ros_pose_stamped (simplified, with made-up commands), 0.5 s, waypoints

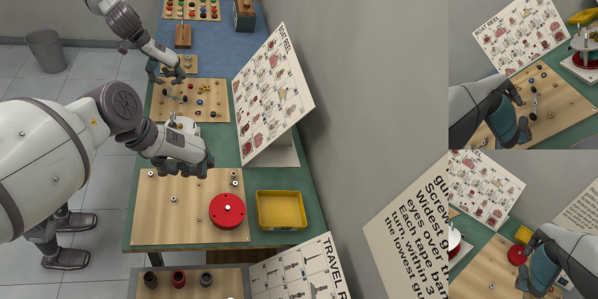R 623 -235 168, 0 0 -100, 100 -1 0, 12, tips 24 35 133, 26 81 135, 9 54 93. L 549 248 42, -1 -1 -100, -100 -1 1, 15, tips 24 -33 133, 26 -83 135, 9 -54 93. Base. Camera 643 -603 728, 11 62 -78, 99 -7 8
right_pose: {position: {x: 0.6229, y: -0.2347, z: 0.1680}, orientation: {x: 0.710, y: 0.704, z: 0.000, w: 0.001}}
right_gripper: {position: 0.0117}
right_thumb: {thumb_x: 0.0243, thumb_y: 0.0354, thumb_z: 0.1332}
right_index: {index_x: 0.0258, index_y: 0.0806, index_z: 0.1353}
right_middle: {middle_x: 0.0088, middle_y: 0.0544, middle_z: 0.0928}
left_pose: {position: {x: 0.5487, y: 0.2482, z: 0.0418}, orientation: {x: 0.712, y: -0.703, z: 0.000, w: 0.005}}
left_gripper: {position: 0.0150}
left_thumb: {thumb_x: 0.0244, thumb_y: -0.0332, thumb_z: 0.1330}
left_index: {index_x: 0.0255, index_y: -0.0831, index_z: 0.1354}
left_middle: {middle_x: 0.0086, middle_y: -0.0541, middle_z: 0.0927}
base: {forward: 0.0000, left: 0.0000, turn_left: 0.000}

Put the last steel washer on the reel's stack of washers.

right_pose: {position: {x: 0.6229, y: -0.2350, z: 0.1682}, orientation: {x: 0.710, y: 0.704, z: 0.000, w: 0.001}}
right_gripper: {position: 0.0122}
right_thumb: {thumb_x: 0.0244, thumb_y: 0.0355, thumb_z: 0.1332}
right_index: {index_x: 0.0257, index_y: 0.0806, index_z: 0.1352}
right_middle: {middle_x: 0.0087, middle_y: 0.0545, middle_z: 0.0929}
left_pose: {position: {x: 0.5456, y: 0.2706, z: 0.0270}, orientation: {x: 0.736, y: -0.678, z: -0.001, w: 0.003}}
left_gripper: {position: 0.0148}
left_thumb: {thumb_x: 0.0245, thumb_y: -0.0331, thumb_z: 0.1329}
left_index: {index_x: 0.0254, index_y: -0.0831, index_z: 0.1353}
left_middle: {middle_x: 0.0086, middle_y: -0.0542, middle_z: 0.0928}
